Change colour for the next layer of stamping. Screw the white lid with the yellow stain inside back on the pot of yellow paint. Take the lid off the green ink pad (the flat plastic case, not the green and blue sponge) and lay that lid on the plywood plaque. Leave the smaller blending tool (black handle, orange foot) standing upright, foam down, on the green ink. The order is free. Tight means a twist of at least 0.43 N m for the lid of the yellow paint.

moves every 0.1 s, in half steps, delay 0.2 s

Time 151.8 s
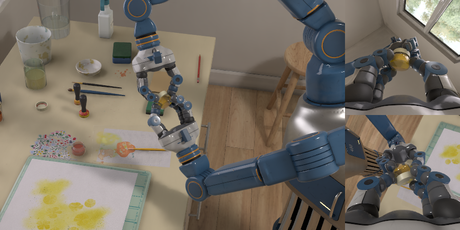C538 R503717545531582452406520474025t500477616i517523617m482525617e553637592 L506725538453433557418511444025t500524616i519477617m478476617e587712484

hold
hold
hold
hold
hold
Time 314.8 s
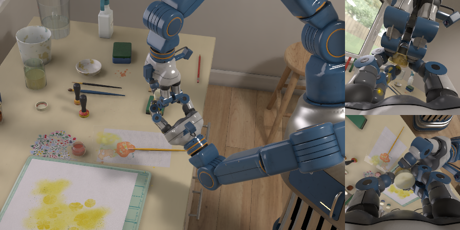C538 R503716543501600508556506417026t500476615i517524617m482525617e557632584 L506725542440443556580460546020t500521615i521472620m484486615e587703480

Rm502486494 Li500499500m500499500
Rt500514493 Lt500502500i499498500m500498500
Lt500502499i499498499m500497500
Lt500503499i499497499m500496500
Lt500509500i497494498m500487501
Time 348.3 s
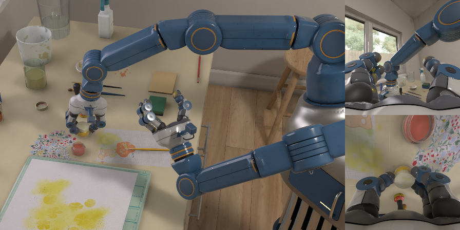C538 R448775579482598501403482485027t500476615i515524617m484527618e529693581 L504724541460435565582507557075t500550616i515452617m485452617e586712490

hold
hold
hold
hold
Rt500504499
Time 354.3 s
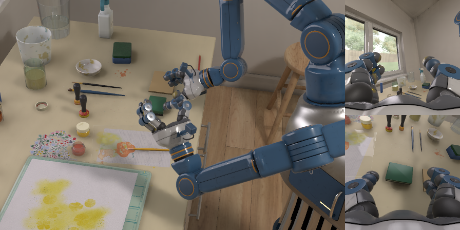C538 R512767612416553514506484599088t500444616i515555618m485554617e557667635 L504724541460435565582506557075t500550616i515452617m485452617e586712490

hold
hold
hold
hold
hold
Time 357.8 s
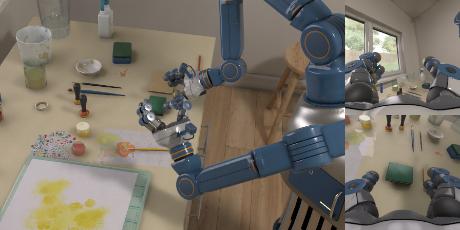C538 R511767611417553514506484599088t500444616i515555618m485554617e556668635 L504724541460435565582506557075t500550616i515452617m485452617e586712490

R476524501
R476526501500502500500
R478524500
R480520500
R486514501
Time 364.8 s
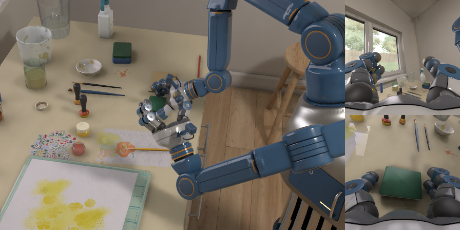C538 R501778612417553514507485599088t500444615i515555618m485554617e552678634 L504724541460435565582506557075t500550616i515452617m485452617e586712490

hold
hold
hold
hold
Rt500503500i500498500m500497500
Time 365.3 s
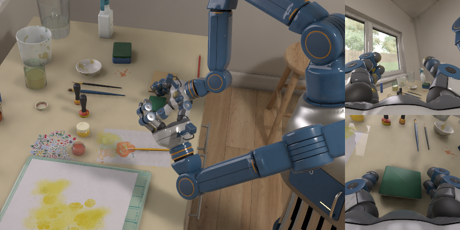C538 R502778612417553514507485599088t500444616i515555618m485554617e552678634 L504724541460435565582506557075t500550616i515452617m485452617e586712490

Rt500508500i500492500m500492500
Rt500512500i500488500m500488500
Rt500512500i500488500m500488500
Rt500512500i500488500m500488500
Rt500499500i500488500m500501500
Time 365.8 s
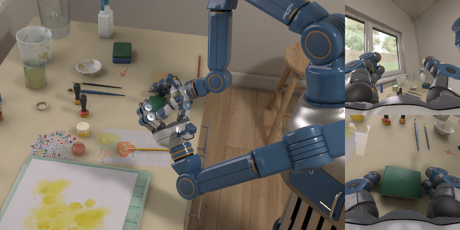C538 R502778612417553514507485599077t500449616i515549618m485549617e552678634 L504724541460435565582506557075t500550616i515452617m485452617e586712490

Rt500503500i500499500m500497500
Rt500509499i500497499m500491499
Rt500516497i500494498m500485498
Rt500517496i500492497m500484497
Rt500518496i500491498m501481497
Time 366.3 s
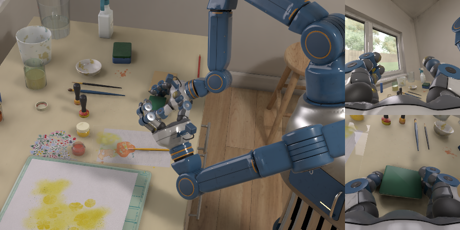C538 R502778613417553514507484599066t500454616i515539618m485546618e552678634 L504724541460435565582506557075t500550616i515452617m485452617e586712490

R500500500i500493498m502479496
Ri500495499m502477496
hold
hold
hold
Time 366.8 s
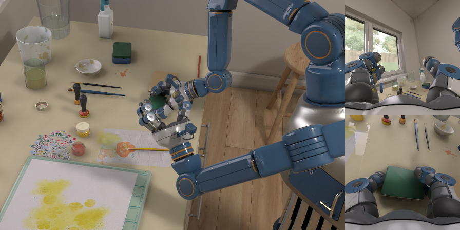C538 R502778612417553514507484599058t500458615i515529615m483548617e552678634 L504724541460435565582506557075t500550616i515452617m485452617e586712490

hold
hold
hold
hold
hold
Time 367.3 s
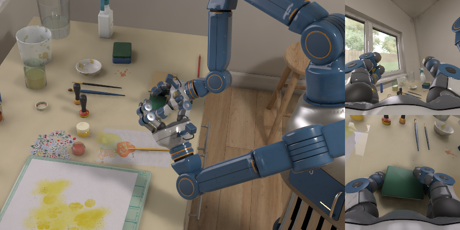C538 R502778612417553514507484599057t500458615i515527614m483548617e552678634 L504724541460435565582506557075t500550616i515452617m485452617e586712490

Rm503477496
hold
hold
hold
hold
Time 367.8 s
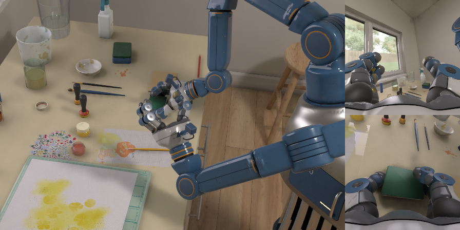C538 R502778612417553514507484599057t500458615i515527614m484548617e552678634 L504724541460435565582506557075t500550616i515452617m485452617e586712490

hold
hold
hold
hold
hold
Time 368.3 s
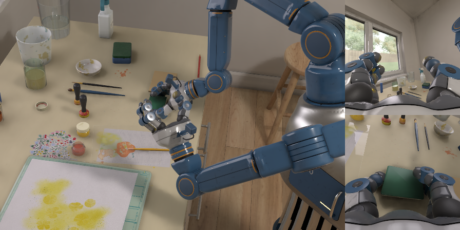C538 R502778612417553514507484599057t500458615i515527614m484548617e552678634 L504724541460435565582506557075t500550616i515452617m485452617e586712490

Rm504477496
hold
hold
hold
hold
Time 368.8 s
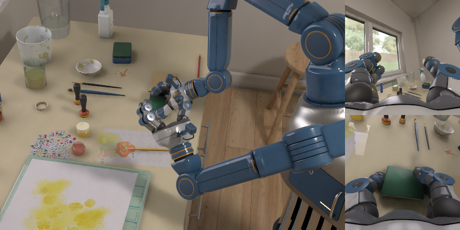C538 R502778612417553514507484599057t500458615i515527614m484548617e552678634 L504724541460435565582506557075t500550616i515452617m485452617e586712490

hold
hold
hold
hold
hold
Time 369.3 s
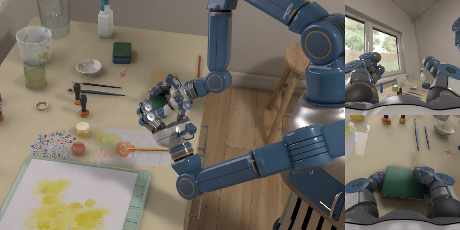C538 R502778612417553514507484599057t500458615i515527614m484548617e552678634 L504724541460435565582506557075t500550616i515452617m485452617e586712490

hold
R500496500
R500492500
R498488500
R500484500
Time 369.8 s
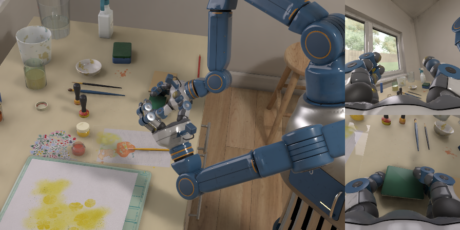C538 R502778612417553514507484599057t500458615i515527614m484548617e552678634 L504724541460435565582506557075t500550616i515452617m485452617e586712490

R500480500
R500480500
R500486500
R500490500
R500494500
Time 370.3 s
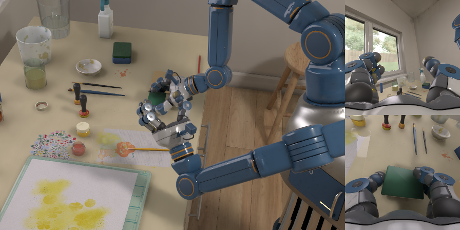C538 R501774612417553514507484599057t500458615i515527614m484548617e553673634 L504724541460435565582506557075t500550616i515452617m485452617e586712490

hold
hold
R500492498498498500500m505477496
R499480496496494501500 L502500498498498502500
R498464490492490502500 L504500497495496507500
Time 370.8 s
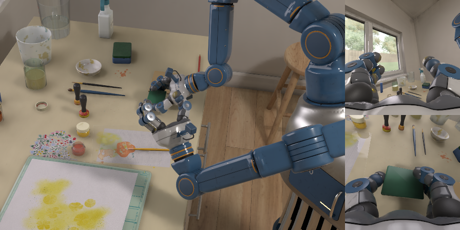C538 R501772612417553514507484599057t500458615i515527614m484548617e553672633 L504724541460435565582506557075t500550616i515452617m485452617e586712490

R495450483488488500500 L504500497495494507500
R493440477484484499500 L502500498494492509500
R496434468480478500500 L501500496494490511500
R495432456476474503500 L504502497492490512500
R496436448474472501500 L504502497492492510500
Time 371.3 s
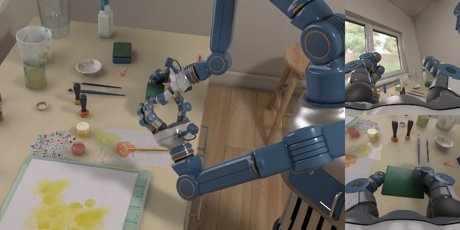C538 R500762609416554501497494600057t500458615i515527614m486548617e558661633 L504724540461436566579513560075t500550616i515452617m485452617e586712489

R497442442474472501500 L503502495494492509500
R496444438474470501500 L503502495494490511500
R498444435474470501500 L504502497494492509500
R500442437474470501500 L504500499493494507500
R500442439472470501500 L502500500495496507500
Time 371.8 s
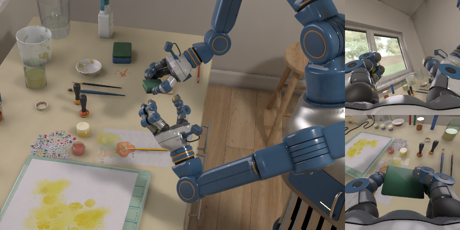C538 R499745594419549467472517595057t500458615i515527614m486548617e568648633 L505725539462436567571525565075t500550616i515452617m485452617e586712489

R498442439472470501500m502477496 L500500500497496505500
R496440438472470501500
R496438436472472501500
R498440435472472501500
R500446437474470501500
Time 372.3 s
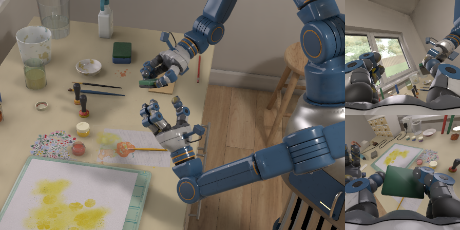C538 R499729577433537436448538576057t500458615i515527614m485548617e573646635 L505725539462437568567531567075t500550616i515452617m485452617e586712488

R502452438474470501500
R505460440474474501500
R507474444478478500500
R511486451482482501500
R513496463488486500500
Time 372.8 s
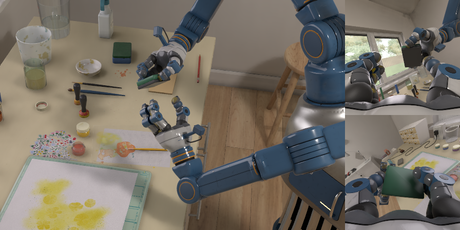C538 R499716560453517414431554548057t500458615i515527614m485548617e569649634 L505725539462437567567531567075t500550616i515452617m485452617e586712488

R511504473494492501500 L502498500
R507506484
R507506493
R504502497
hold
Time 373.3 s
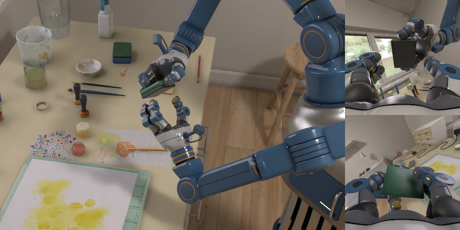C538 R501715551462509408426557535057t500458615i515527614m485548617e564655635 L505725539462437567567531567075t500550616i515452617m485452617e586712488

hold
hold
hold
hold
R502502498 Lt500499500
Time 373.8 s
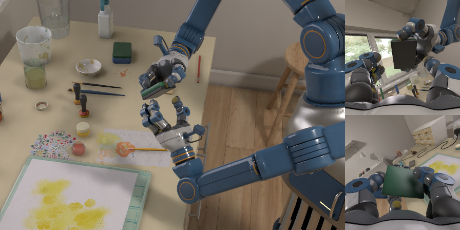C538 R501715551462509408426557536057t500458615i515527614m485548617e564655635 L505725539462437567567531567075t500550616i515452617m485452617e586712488

R503504493 Lt500495500i500504500m500504500
R504506487 Lt500497500i500502500m500502500
R505508485 Lt500496500i500503500m500503500
R509512482 Lt500490499i500508499m500508499
R509512482 Lt500497500i500502500m500502500
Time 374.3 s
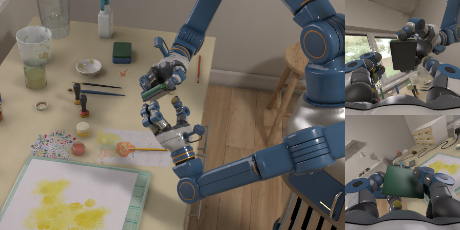C538 R502716549462509408426557536057t500458615i515527614m485548617e563656635 L505725539462437567567531567071t500547616i515454617m485454617e586712488

R507510484 Lt500501500
R506508489 Li500498500
R505506493
Lt500502500m500499500
R502500500
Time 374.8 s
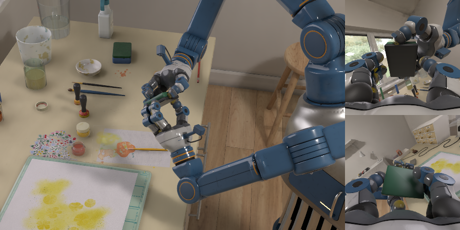C538 R504719545462509408426557536057t500458615i515527614m485548617e561659635 L505725539462437567567531567065t500544616i515457617m485457617e586712488

hold
hold
hold
Lt500494500i500506500m500506500
Lt500489500i500511500m500511500
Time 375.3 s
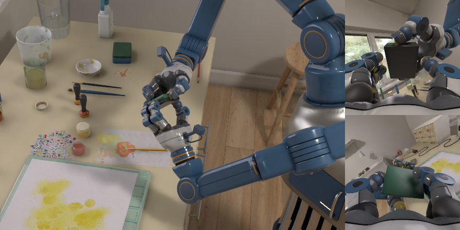C538 R504720544462509408426557536057t500458615i515527614m485548617e560660635 L505725539462437567567531567068t500546616i515456617m485456617e586712488

Lt500488500i500512500m500512500
Lt500493500i500506500m500506500
Lt500499500i500501500m500501500
Lt500496499i500503499m500504499
Lt500491497i500506498m500507498
